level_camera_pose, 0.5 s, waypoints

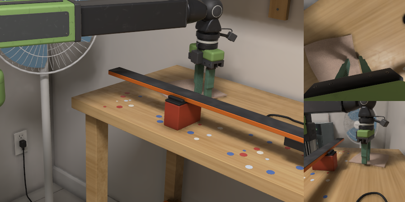R 176 536 1437, 0 100 0, 54 0 -84, 35. Camera 1401, 2 37 93, 100 -4 0
R544634609500600500554500416035

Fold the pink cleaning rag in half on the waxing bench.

R544637609
